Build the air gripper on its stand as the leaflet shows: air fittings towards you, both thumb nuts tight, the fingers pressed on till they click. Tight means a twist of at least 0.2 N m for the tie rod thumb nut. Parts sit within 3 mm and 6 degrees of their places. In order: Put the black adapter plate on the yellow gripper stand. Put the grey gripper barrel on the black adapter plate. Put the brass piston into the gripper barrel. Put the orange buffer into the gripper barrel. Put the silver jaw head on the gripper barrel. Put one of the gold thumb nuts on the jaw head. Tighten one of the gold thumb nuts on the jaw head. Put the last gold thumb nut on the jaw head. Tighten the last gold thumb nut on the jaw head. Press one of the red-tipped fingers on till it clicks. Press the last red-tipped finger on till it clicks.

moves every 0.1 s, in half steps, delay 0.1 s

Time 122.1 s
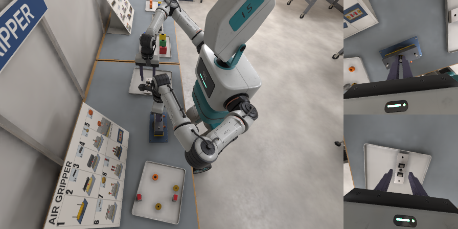C556 R483688441500600500400500500058e510607510 L503682365500600500517500598011e537622299

hold
hold
hold
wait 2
L500474496500494500500
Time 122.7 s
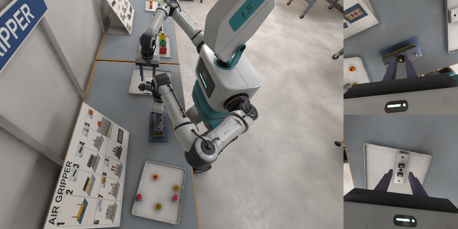C556 R483688441500600500400500500058e510607510 L503682365500600500517500598026e537622299

L500450484500484500500
L500450448500472500500
L500466411500464500515e555488452
L498490393500458500500e565504442
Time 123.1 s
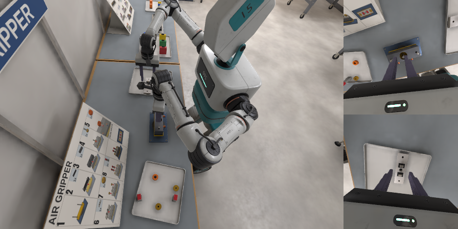C556 R483688441500600500400500500058e510607510 L503674360500600500506500600026e541619296

L498512388500458500500e566518444
L498526388498458499500e562524452
L498532390498458499500e561524458
L498536393500458500500
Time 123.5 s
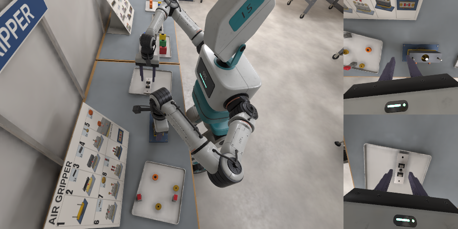C556 R483688441500600500400500500058e510607510 L503675336499600501474499597041e556621284

L498540393500458500500
L497544394498458499500
L499546400498460499500
L500542416497466501500
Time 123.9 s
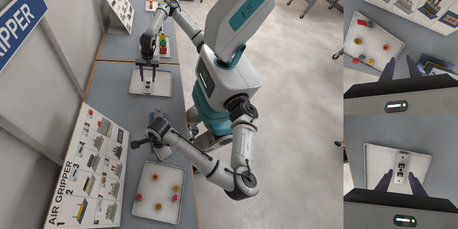C556 R483688441500600500400500500058e510607510 L503683313500600501445499583041e568628277

L499534434497474501500
L499524459499486502500
L498516478
L498508490
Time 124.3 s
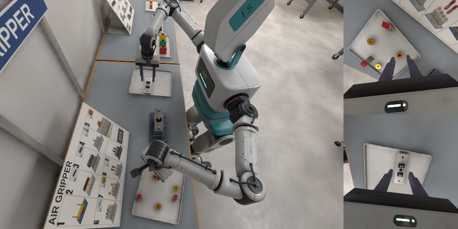C556 R483688441500600500400500500058e510607510 L503691298500600501429499571041e574632275

L499504497498500499500
hold
hold
L502510501500492500500
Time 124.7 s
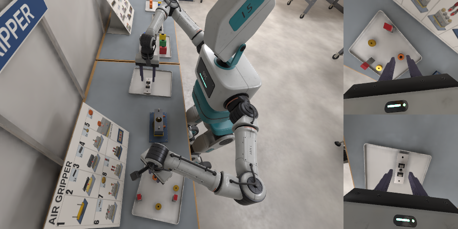C556 R483688441500600500400500500058e510607510 L502692297500600500429500571041e574632275

L502522501500484500500
L502530501500488500500
L500528500500494500500
L500522500e503500499
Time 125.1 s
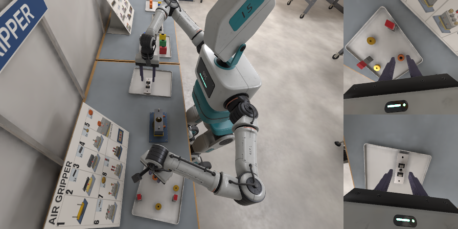C556 R483688441500600500400500500058e510607510 L503697297500600500424500565041e574633274

L499514502500500500460e503498499
L499506502e503500499
L500502500e503500499
L500500500
